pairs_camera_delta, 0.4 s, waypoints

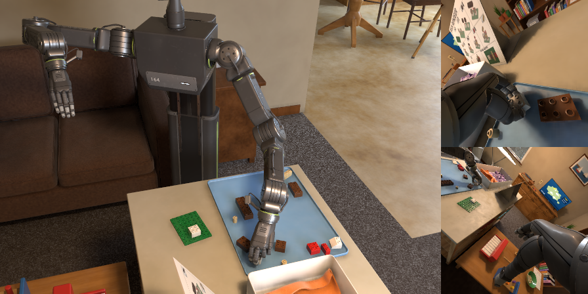R -480 -129 1402, -1 82 57, 37 53 -76, 81, tips 13 -10 103, 18 89 104, 3 90 105, -11 90 102, -24 88 86. L 109 328 1334, -1 83 56, 36 -52 77, 26, tips 13 -20 104, 19 -59 105, 5 -58 105, -8 -33 51, -17 -32 46. Base. Camera 1054, 1 -82 -57

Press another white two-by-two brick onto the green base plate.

R: position x=-1 y=+0 z=+0 thumb thumb_x=+0 thumb_y=+0 thumb_z=+0 index index_x=+0 index_y=+0 index_z=+0 middle middle_x=+0 middle_y=+0 middle_z=+0 | L: position x=-43 y=-53 z=+1 rotation rx=+0.2 ry=+7.2 rz=+5.4 grip=-15 thumb thumb_x=+3 thumb_y=-29 thumb_z=-12 index index_x=-2 index_y=+17 index_z=-5 middle middle_x=+0 middle_y=+16 middle_z=-6 ring ring_x=+0 ring_y=+0 ring_z=+0 little little_x=+0 little_y=+0 little_z=+0 | base forward=+0 left=+0 turn_left=-0.1
